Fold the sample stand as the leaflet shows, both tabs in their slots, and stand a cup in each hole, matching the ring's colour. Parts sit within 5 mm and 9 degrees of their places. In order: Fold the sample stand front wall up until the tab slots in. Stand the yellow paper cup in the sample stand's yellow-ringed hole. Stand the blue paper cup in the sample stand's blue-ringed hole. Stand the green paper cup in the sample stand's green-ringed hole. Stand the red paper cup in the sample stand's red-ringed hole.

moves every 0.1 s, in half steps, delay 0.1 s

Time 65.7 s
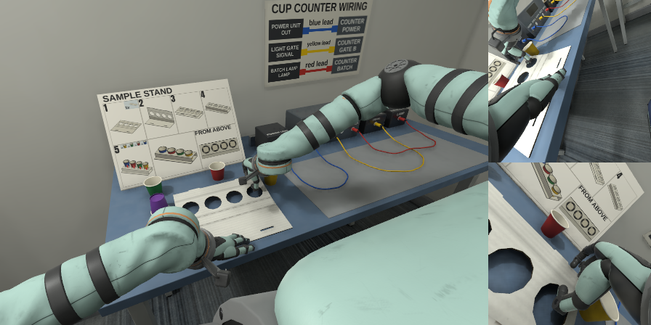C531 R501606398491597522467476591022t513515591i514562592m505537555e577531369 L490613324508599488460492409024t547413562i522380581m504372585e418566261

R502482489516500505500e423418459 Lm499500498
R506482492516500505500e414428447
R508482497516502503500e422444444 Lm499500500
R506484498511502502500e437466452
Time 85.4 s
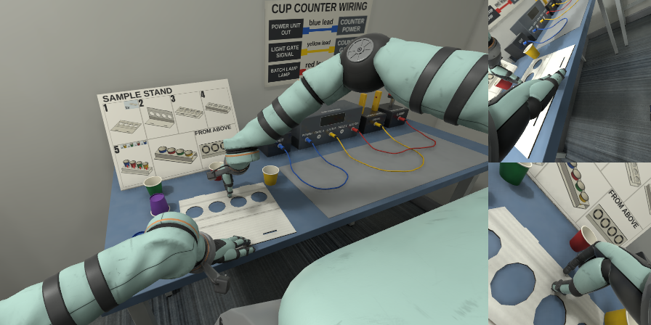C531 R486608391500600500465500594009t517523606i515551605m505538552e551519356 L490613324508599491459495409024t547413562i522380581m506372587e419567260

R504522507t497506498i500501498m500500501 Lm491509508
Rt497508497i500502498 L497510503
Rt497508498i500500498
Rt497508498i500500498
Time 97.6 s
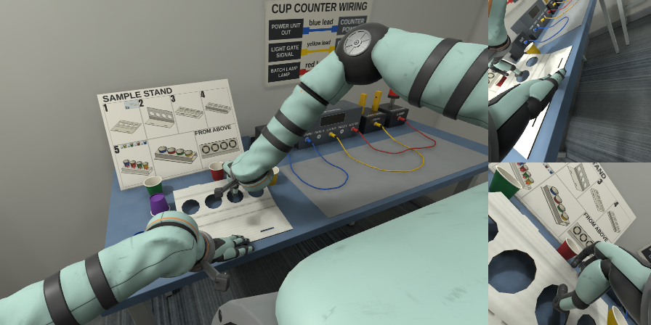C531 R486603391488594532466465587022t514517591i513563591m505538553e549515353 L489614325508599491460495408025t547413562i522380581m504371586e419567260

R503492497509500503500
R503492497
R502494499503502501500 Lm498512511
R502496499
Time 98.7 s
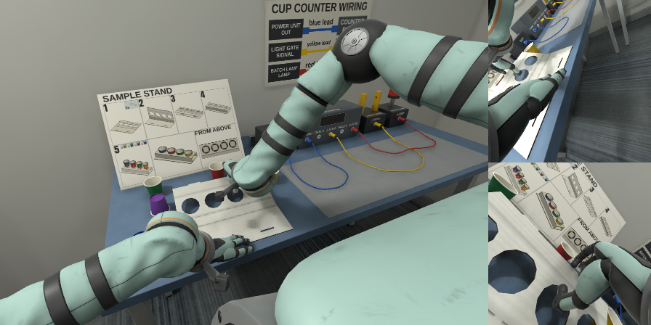C531 R487601390486591539467458585022t513517591i513563591m505538553e547514352 L489614325508599491460495408025t547413562i522380581m504371585e419567260

R503492497505502503500
R503492497508502504500
R503492495508500504500
R503490497507500502500
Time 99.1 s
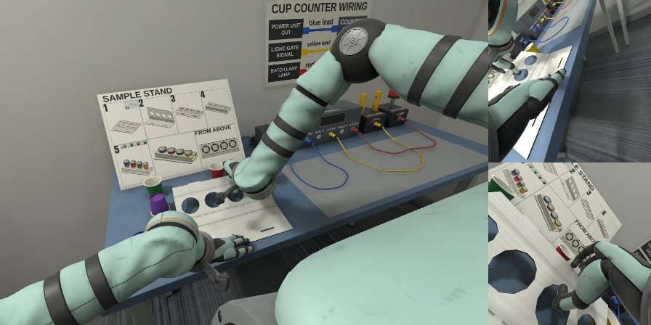C531 R487600390484589543468454583022t513517591i513563591m505538553e546514351 L489614325508599491460495408025t547413562i522380581m504371585e419567260

R505490496507502502500
R504490494508502504500
R504492494508500504500
R504492494508500504500e484498484
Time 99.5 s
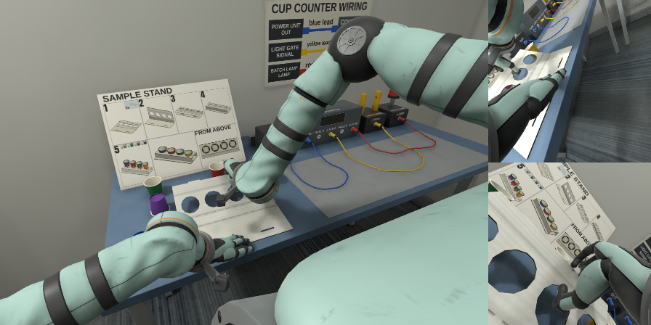C531 R487599389483587547469450581022t513517591i513564591m505538553e545513349 L489614325509599491460495408025t547413562i522380581m504371585e419567260

R503492495505502503500e483496482
R503494495503502501500e490498489
R503496497503500501500
hold
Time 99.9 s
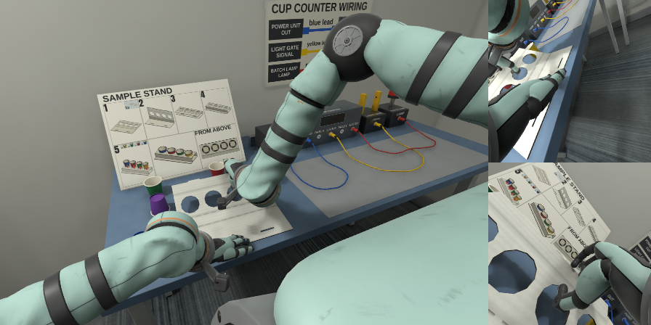C531 R487598388481584551470445578021t513517592i513564591m505538553e542512346 L489614325508599491460495408024t547413562i522380581m504371586e419567260

hold
R502496499
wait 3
Rt502507498i501494499
Rt500501500i500499500
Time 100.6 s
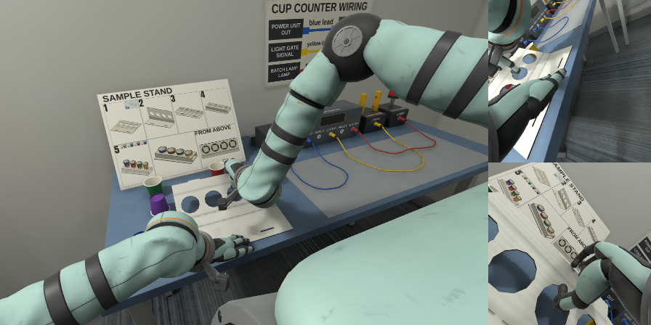C531 R487598388481583552470445577021t514517592i513564591m505538553e542512346 L489614325508599491460495408025t547413562i522380581m504371585e419567260

Rt500499500i500501500
Rt500498500i500502500
Rt500496500i500504500m500500501
Rt499492501i499506501m500499504
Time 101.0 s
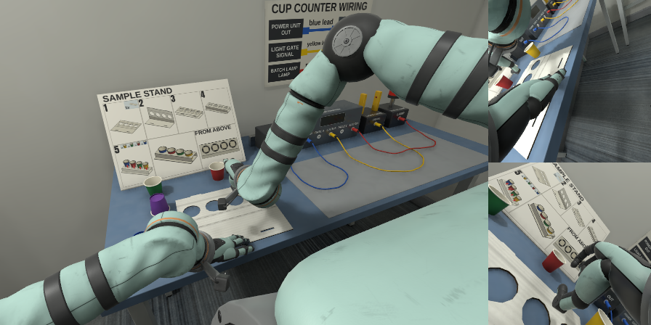C531 R487598388481583552470445578022t514517592i513564592m505538553e542512346 L489614325508599491460495408024t547413562i522380581m504371586e419567260

Rm500498506
Rt499495500m500499506 Lm499512512
Rm500500505
Rm500500504
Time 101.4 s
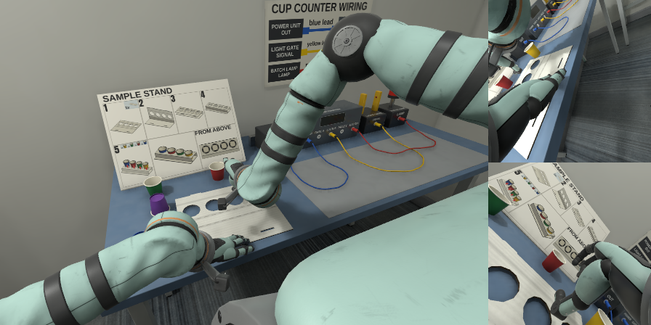C531 R487598388481583552470445578032t513509592i513570593m505536558e542512346 L489614325508599491460495408025t547413562i522380581m504371585e419567260

Lm498512511
hold
Lm498511511
Lm499512511
hold
Lm499511511
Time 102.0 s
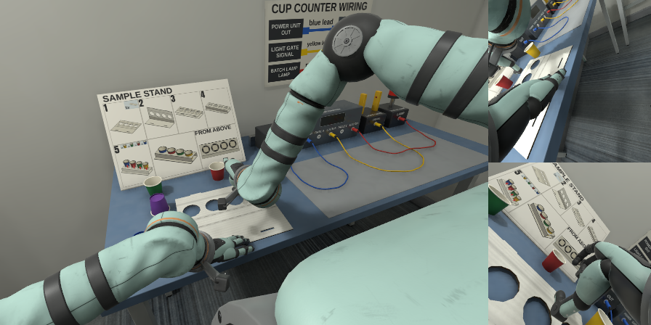C531 R487598388481583552470445578033t512508592i513570593m505536562e542512346 L489614325508599491460495408025t547413562i522380581m504371586e419567260

Lm498512511
R502498499497500499500
R501500502493500498500 Lm498512511
R501502504486502496500
R501506504481502494500
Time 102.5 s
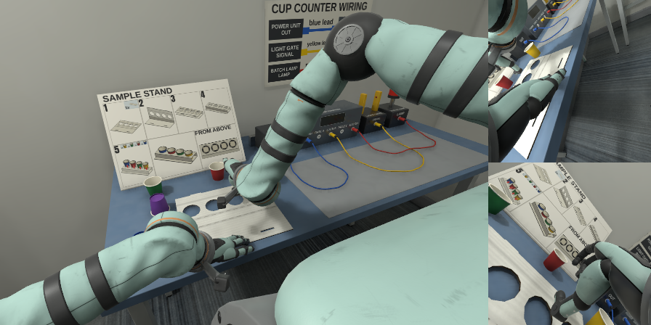C531 R487598388482585549469448580033t512508592i513570593m505536562e542512347 L489614325508599491460495408025t547413562i522380581m504371586e419567260

R499506504477500493500e532508533
R498506507476500491500
R498508507476500491500
R498506507477500493500
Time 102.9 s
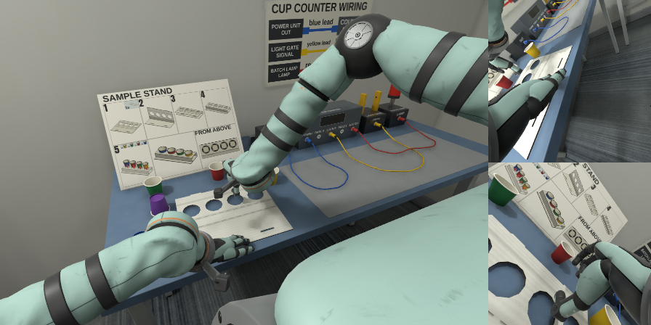C531 R487600389488593533468465588033t512508592i513570593m505536562e548512352 L489614325508599491460495408025t547413562i522380581m503371586e419567260

R499508504477500493500
R499508504476502491500
R498508507476502491500
R498508507477500493500
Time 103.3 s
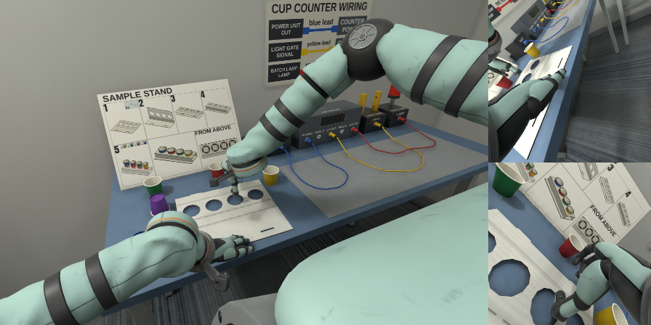C531 R486603390495599516467483593033t512508592i513570593m505536562e551514355 L489614325508599491460495408025t547413562i522380581m503371586e419567260

R497508505477500493500 Lm499511511
R497508505477500493500
R499510504478500492500
R501518502483500493500 Lm499512511
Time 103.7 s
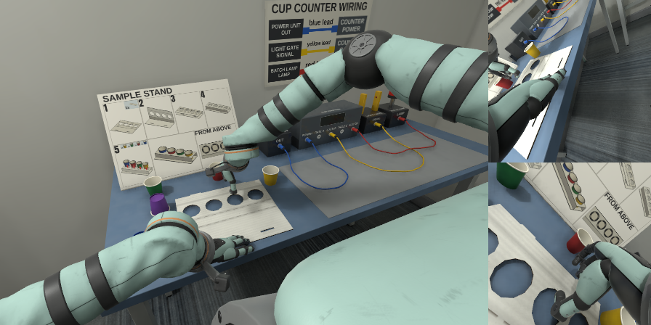C531 R485605391500600498467502594033t512508592i513570593m505536562e553518357 L489614325508599491460495408025t547413562i522380581m504371585e419567260

R501518502485500494500
R503514501489500498500
R504508501493500498500
hold
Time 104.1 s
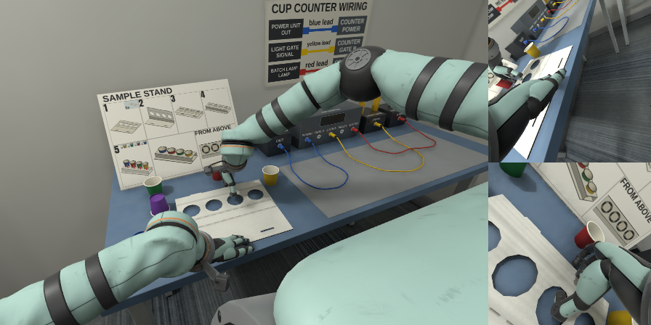C531 R485610391504599488467513593033t512508592i513570593m505536562e553523358 L489614325508599491460495408025t547413562i522380581m504371586e419567260

R502498499
hold
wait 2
R502500499
R502502499
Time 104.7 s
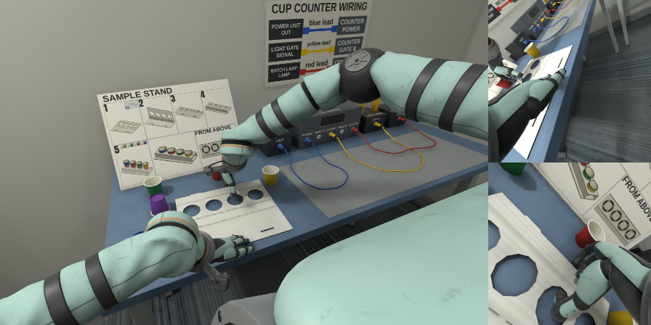C531 R485610391504599487467513593033t512508592i513570593m505536562e553524358 L489614325508599491460495408025t547413562i522380581m504371586e419567260

hold
R504502499
hold
R502502499
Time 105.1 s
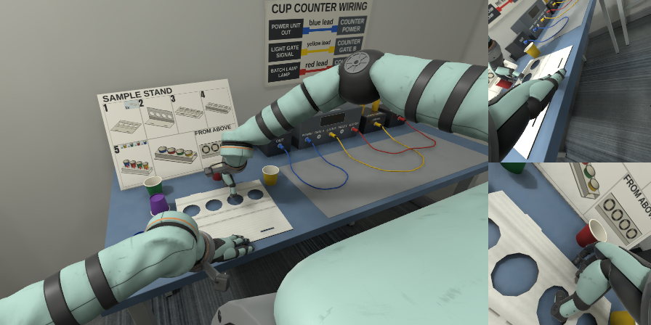C531 R485611391504599487467513593033t512508592i513570592m505536562e553525358 L489614325508599491460495408025t547413562i522380581m504371586e419567260

R502498499
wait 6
R503498497i500501500
R504498494
hold
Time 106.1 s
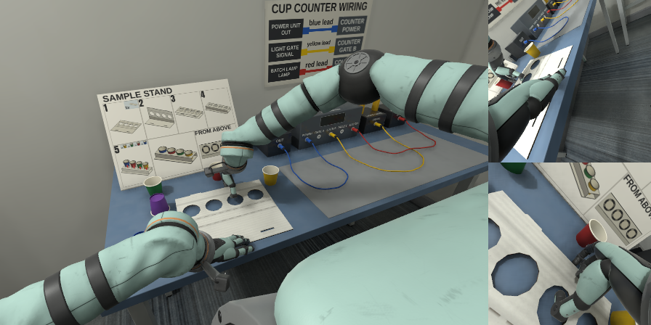C531 R485611391504599487467513593033t512508592i512570592m505536562e553525358 L489614325508599491460495408025t547413562i522380581m504371585e419567260

R503498497
R504498494i501500501
R504498494
R503498495
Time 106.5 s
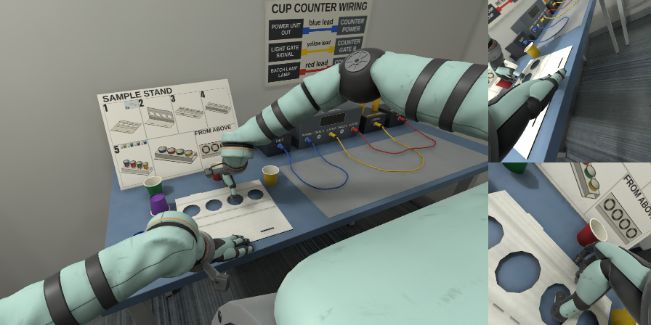C531 R486611390504599487467513593034t512508592i513572592m505536562e553524358 L489614325508599491460495408025t547413562i522380581m504371586e419567260

R503500495500500500500i500498500 Lm498511511
R504500492i500497500
R502498499
Ri500495500
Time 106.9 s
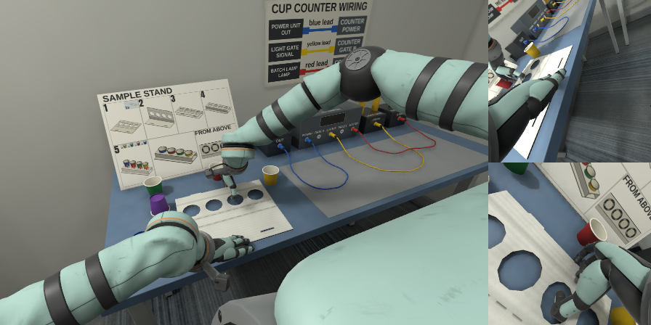C531 R486610390504599488467513594035t512508592i513574593m505536562e553523358 L489614325508599491460495408025t547413562i522380581m504371585e419567260

hold
Ri500496500
Ri501495500
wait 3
Ri500495499
hold
R501494497
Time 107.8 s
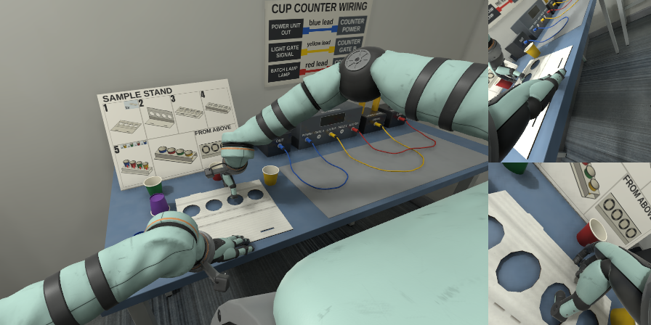C531 R486610390504599488467513593033t512508592i513571593m505536562e553524358 L489614325509599491460495408025t547413562i522380581m504371586e419567260

R503490497
R503488495498500501500 Lm498511510
R503488495
R503486497497500499500
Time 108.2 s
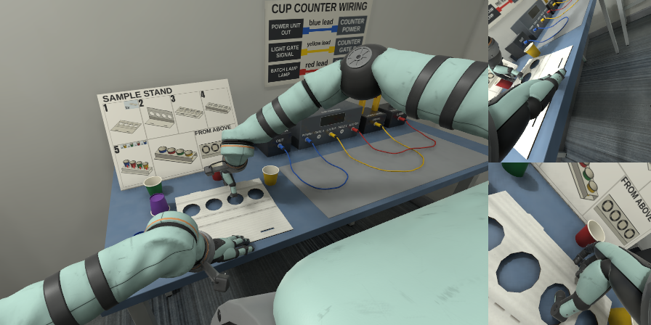C531 R486609390504599487467514593033t512508592i512571592m505536562e553523358 L489614325508599491460495408025t547413562i522380581m504371586e419567260

R503484495i501495500
R504484492497500499500
R504486494
R503486495497500499500
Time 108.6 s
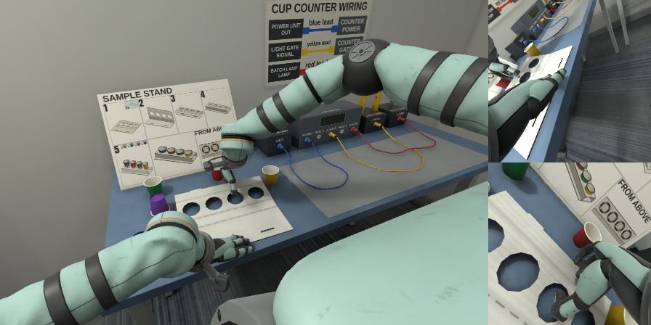C531 R486606390505599485467515593033t512508592i513571593m505536562e554521358 L489614325509599491460495409024t547413562i522380581m504371586e419567260

R503484495
R503484495498500501500
R504486494i501495499
R504486494497500499500
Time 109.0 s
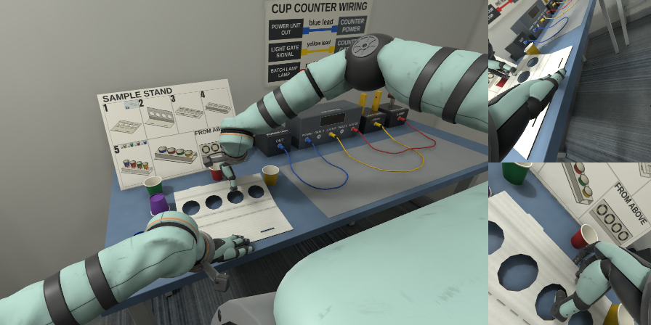C531 R486603389505599484467517593033t512508592i513570593m505536562e554519358 L489614325509599491460495409024t547413562i522380581m504371586e419567260

R503486495496500499500
R503484497i500499500
R503484495497500499500i499500500
R503486495i499501500
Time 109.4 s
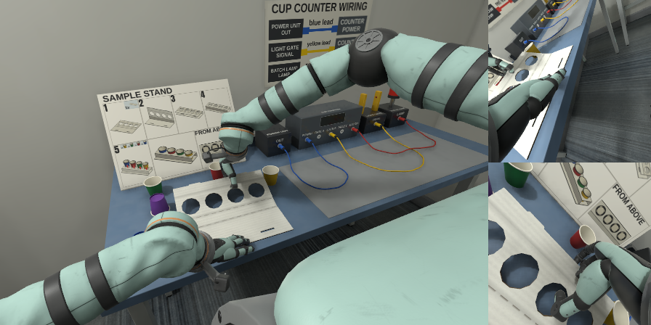C531 R486601388506598482467519593031t512508592i513567592m505536562e555517359 L489614325508599491460495409024t547413562i522380581m504371586e419567260

R504486494i499502500
R506486494497500499500
R506486492i500502500
R504486492i500502501
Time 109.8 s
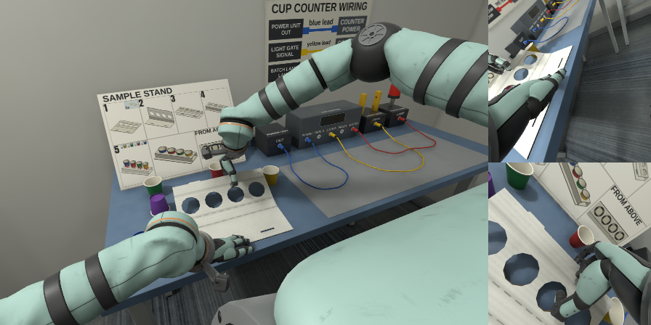C531 R487598387507598480468521592032t512508592i513569592m505536562e556515358 L489614325508599491460495409024t547413562i522380581m504371585e419567260

R504486492498500501500
R506486492497500499500
R506486492497500499500
R506486492 Lm498510511
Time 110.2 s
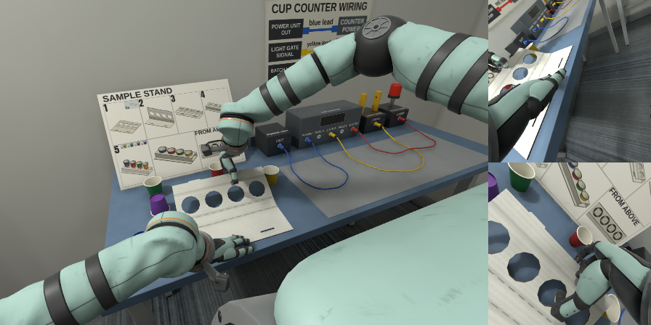C531 R487596385507598479468522592033t512508592i513571593m505536562e557513358 L489614325508599491460495409024t547413562i522380581m504371586e419567260

R504488494498500501500i500499499
R504492494
hold
Lm498510510
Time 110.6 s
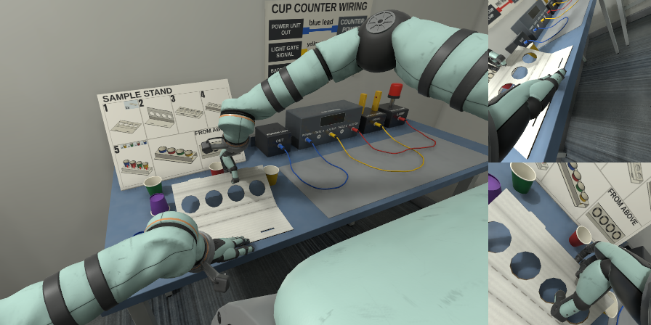C531 R488594384507597478468523592033t512508592i513571592m505536562e558511358 L489614325509599491460495408024t547413562i522380581m504371586e419567260

L501508497m498511510
Lm498509509
R502496499
R504494494499500498500
R508490491i500499500 Lm498508508
R510486486 L501508497m498508507
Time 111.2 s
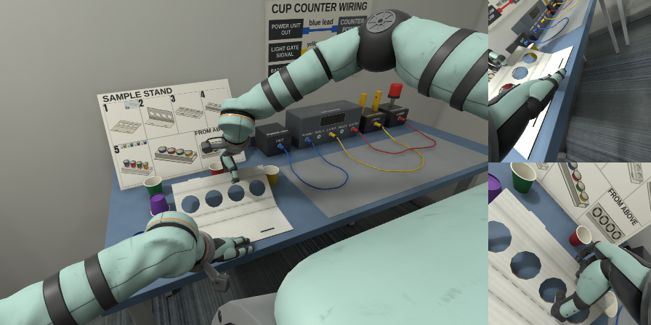C531 R488594383508597478468523592033t512508592i513571592m505536562e558511358 L490613325509599491460496408024t547413562i522380581m504372587e419567260

R511482482 Lm498508507
R510482480i500498500 Lm498508506
R510482480
R510484480i500498501 Lm498508506
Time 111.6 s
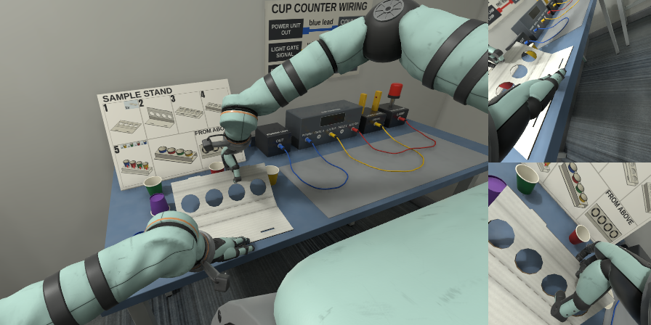C531 R490590380508597478468523592033t512508592i513571592m505537562e559507358 L490613325509599491460495408024t547413562i522380581m504372587e419567260

R510484480t500498502i500500503 Lm498508506
R510484480 Lm498509507
R510482480t500497503i501500504
R508480480t500497503i501501504 L501506497
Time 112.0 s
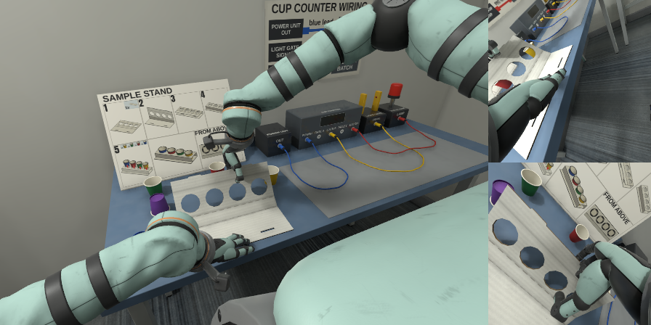C531 R491587376508597478468523592036t512507593i512573595m505537562e561503357 L490614325508599490460494409024t547413562i522380581m504371584e419567261

R508480480t500497503i501502504
R510482480t501498503i501503504 Lm498509509
R512484479t500498503i500502504 L501506496
R510486480t500497504i500503504 L501508497m498509510
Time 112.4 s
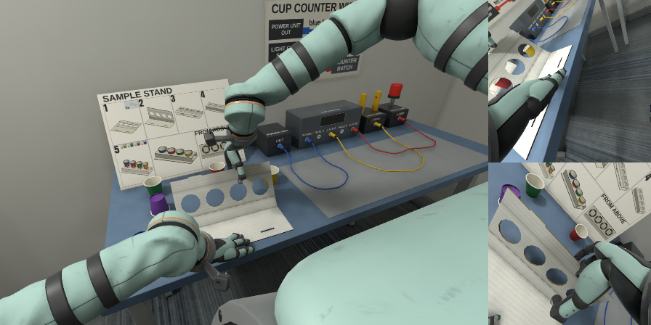C531 R493583371508597478468523592041t512503597i513577600m505537562e562498356 L490614325508599490460494409024t547413562i522380581m504371583e419567261

R508486478i500502503
R509486478t501496505i500502503
R509488478
R509490478t502497503 Lm499510511
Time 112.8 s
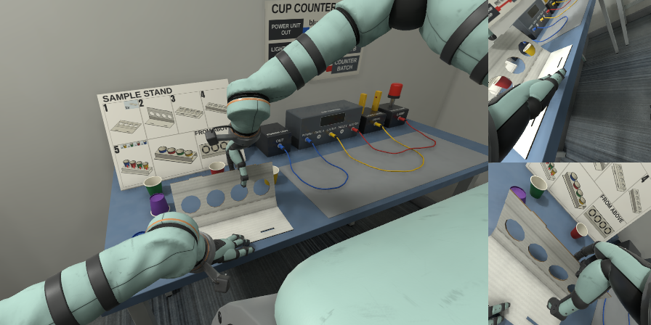C531 R494581367508597478468523592048t513499602i513583604m505537562e563495354 L490614325508599491460495409025t547413562i522380581m504370583e419567260

R509492476t500498501
R509492476t499496500 Lm499510511
R511492475t499498500i501498501 Lm498511512
R513494477t499495499i501500500
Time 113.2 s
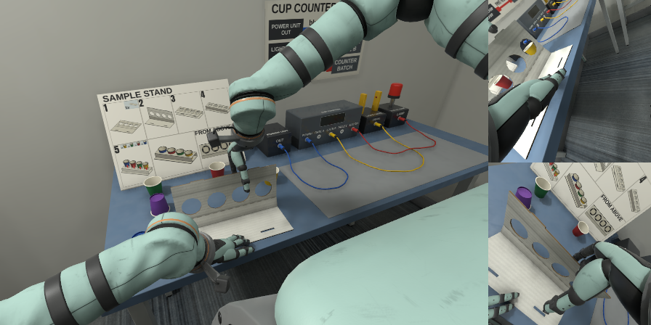C531 R496579362508597478468523592052t513495604i513583605m505537562e564492353 L490614325508599491460495408025t547413562i522380581m504370584e419567260

R513494477t500499500i500497500
R511496475t500496499i500501499
R511498475i499501499
R511498477i499500500 Lm498512512
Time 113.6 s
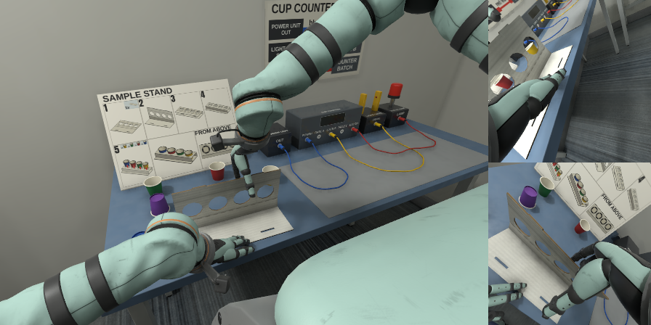C531 R498578356508597478468523592056t513491604i514583605m505537562e565490352 L490614325509599491460495408025t547413562i522380581m504370585e419567260

R511500477i500498501
R511500475i500496501
R511502475i500496501
R509504476i500496501
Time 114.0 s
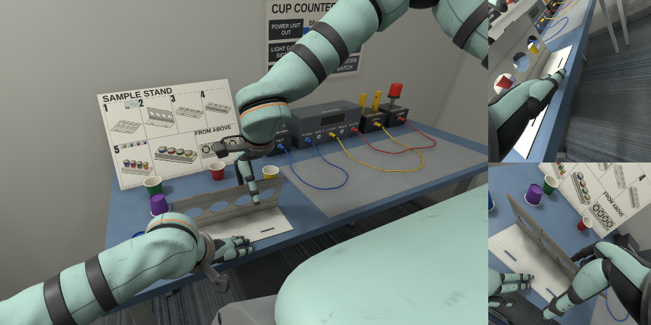C531 R500579351508597478468523592058t513489603i513584605m505537562e565489351 L490614325509599491460495408025t547413562i522380581m504370585e419567260

R509504478i500496501 L499508498
R511506477 Lm499512511
R512506479
R509506484
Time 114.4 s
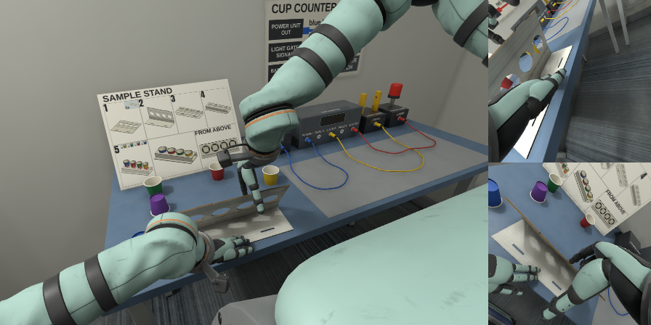C531 R502580346508597478468523592057t513489603i513580606m505537562e564488350 L489614325509599491460495408025t547413562i522380581m504371585e419567260

R507504489 Lm498511511
hold
R503498497
R502498499
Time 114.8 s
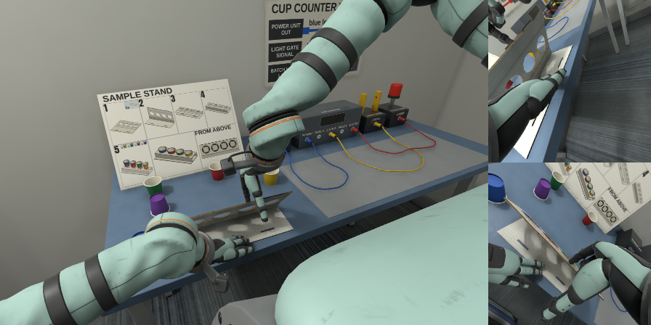C531 R503581343508597478468523592056t513489603i513580606m505537562e563488349 L489614325509599491460495408025t547413562i522380581m504370585e419567260

Lm497512511
Ri500499500
hold
Lm497512511
Lm497512512
hold
Lm497513512
hold
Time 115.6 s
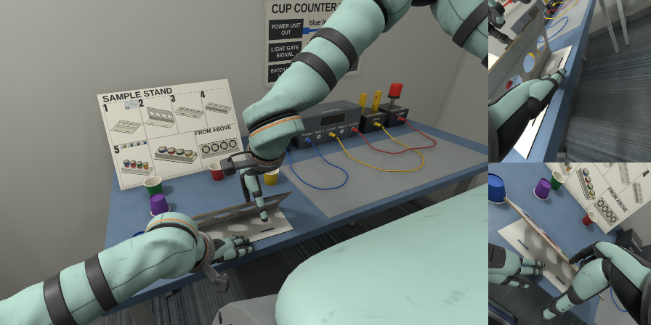C531 R503581343508597478468523592056t513489603i513579606m505537562e563488349 L489614325509599491460495409025t547413562i522380581m504371585e419567260

hold
L501508497
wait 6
Lm498513512
hold
hold
hold
hold
Lm498513513
hold
hold
Lm498512512
hold
hold
Lm498513512
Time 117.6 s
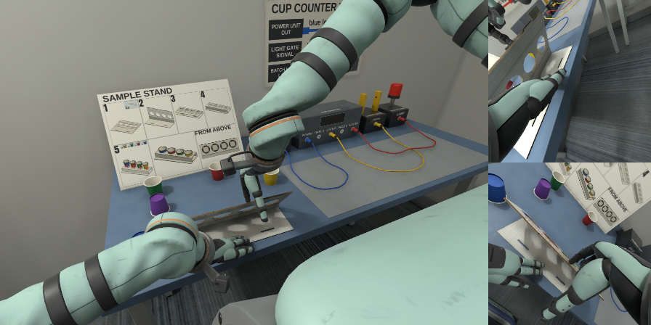C531 R503581343508597478468523592056t513489603i513579606m505537562e563488349 L489614325509599491460495408025t547413562i522380581m504371585e419567260

hold
R500494506
R498488513
R497484522
R495482529 L501508497
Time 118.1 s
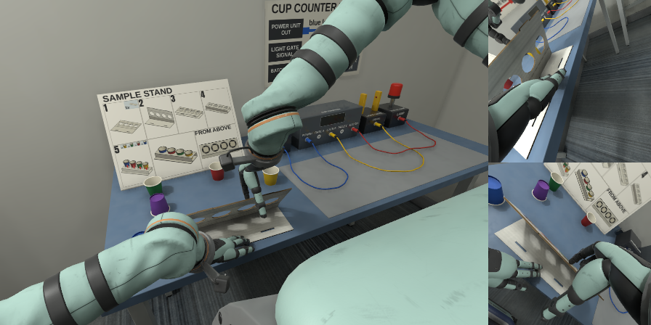C531 R502580345508597478468523592056t513489603i513579606m505537562e564488350 L490614325509599491460495408025t547413562i522380581m504371586e419567260

R499480534i500505499
R501480535t500503501i500506499
R505482532t500501500i500508498 Lm498513511
R506482532t500502501i500503500
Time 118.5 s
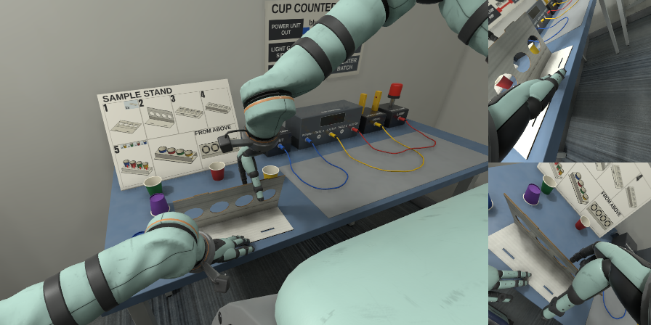C531 R502576353508597478468524592058t513490603i513584605m505537562e567487351 L490614325509599491460495408025t547413562i522380581m504371586e419567260

R508480531 Lm498513511
R510478530t500503501i500497501 Lm498514512
R514478529500502500500 Lm498513512
R519480525t500504501i500497501
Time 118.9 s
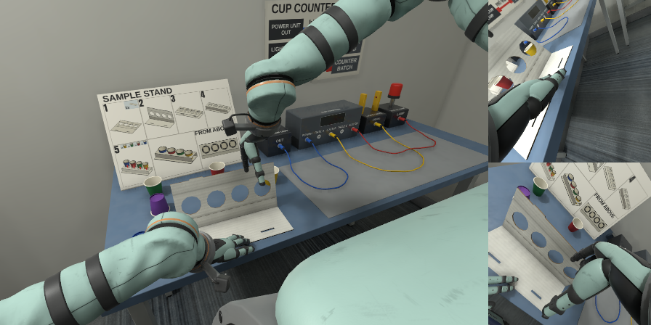C531 R503572360508597478468524592056t513492604i513585605m505537562e571487352 L490614325509599491460495408024t547413562i522380581m504371585e419567260

R526482521500504500500t500506501i500494501
R531484517499506498500t500503500i500497500
R534484518497508499500t500502500i500498500
R532482519497508499500t500508501i500494501m500500498
